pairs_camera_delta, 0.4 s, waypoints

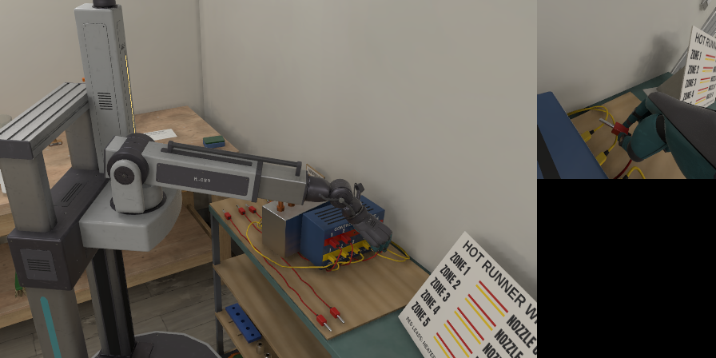R 333 204 1608, 15 69 71, 82 31 -48, 0, tips 16 41 120, 16 65 122, 7 33 70, -8 29 64, -17 31 56. Base. Camera 1884, 1 -88 -48

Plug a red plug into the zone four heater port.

position x=-4 y=-5 z=+1 rotation rx=+4.0 ry=-12.8 rz=-9.7 thumb thumb_x=+5 thumb_y=+31 thumb_z=-20 index index_x=+8 index_y=-41 index_z=-21 middle middle_x=+0 middle_y=+0 middle_z=-1 ring ring_x=+0 ring_y=+0 ring_z=-1 little little_x=+0 little_y=+0 little_z=+1 | base forward=+0 left=+0 turn_left=+0.0
